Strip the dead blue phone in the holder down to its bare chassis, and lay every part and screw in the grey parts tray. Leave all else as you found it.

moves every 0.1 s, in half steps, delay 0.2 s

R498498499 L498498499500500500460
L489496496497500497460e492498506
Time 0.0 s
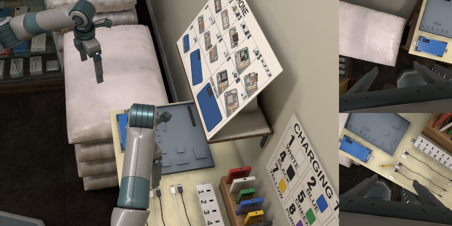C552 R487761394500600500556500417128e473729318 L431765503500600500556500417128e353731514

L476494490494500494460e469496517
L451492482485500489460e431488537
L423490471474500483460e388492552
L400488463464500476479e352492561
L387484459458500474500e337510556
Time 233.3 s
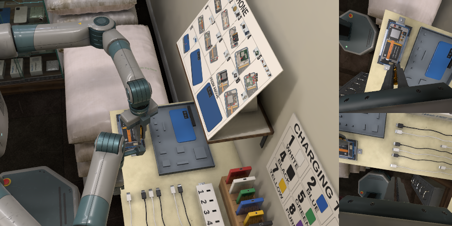C552 R466782385500600500523500403008e446723303 L481795446500600500577500564010e440731521

L497502501500348500500
L496502499500346500500
L496502499500344500500
L496502499498344499500e502510494
L498502499498344499500
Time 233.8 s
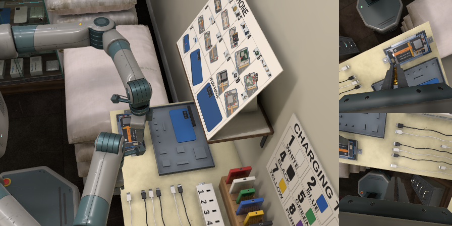C552 R466782385500600500523500403008e446723303 L481795446500600500497500600010e440732521

L498502499500344500500
L498502499500344500500
L498502499500342500500
L498502499498342499500e501510496
L498502499498344499500
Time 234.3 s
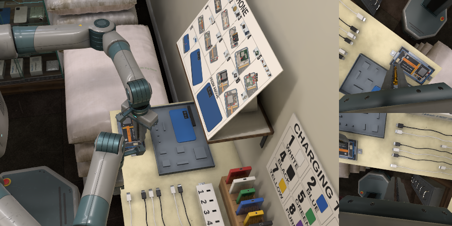C552 R466782385500600500523500403008e446723303 L481795446500600500412500548010e440733520

L497502501498344499500
L497498501499344502500
L497498501500346500500
L497498501500346500500
L497498501500346500500e499512496
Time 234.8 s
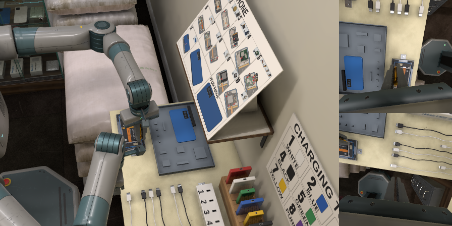C552 R466782385500600500523500403008e446723303 L481795446500600500415500447010e440736520

L497498501498346499500
L497498503498346499500
L497500503500346500500
L497498503500348500500
L497498501500348500500e501514492
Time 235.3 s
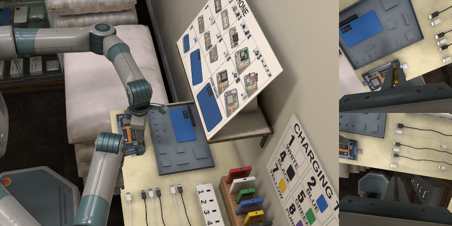C552 R466782385500600500523500403008e446723303 L481795446500600500503500400010e440738520

L497498501500348500500
L497498503500346500500
L497498503498346499500
L497498503498354499500e499518496
L495498503500392500500
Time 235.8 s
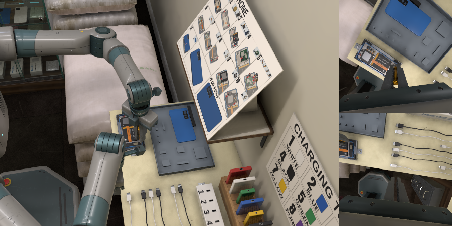C552 R466782385500600500523500403008e446723303 L481795446500600500588500452010e440742519

L495498503500436500500
hold
hold
L497498501
hold
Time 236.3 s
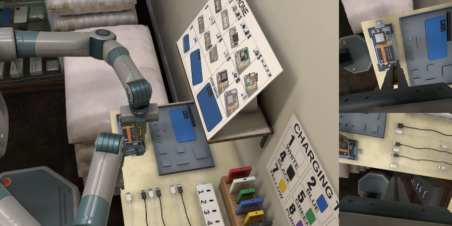C552 R466782385500600500523500403008e446723303 L481795446500600500598500518010e440744519

hold
L497496501
L497492503500508500500
L497492501500546500500
L499494502500592500500
L498496499500626500500
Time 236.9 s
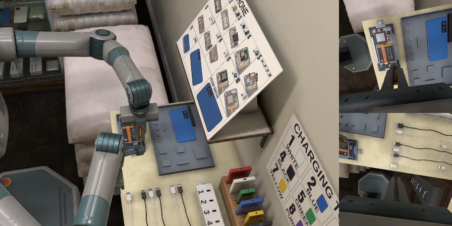C552 R466782385500600500523500403008e446723303 L481795446500600500598500518010e440744519

L498498499500644500500
L498498499500650500500e501480503
L499498502500652500500
L499498502500652500500
L497500501500652500500
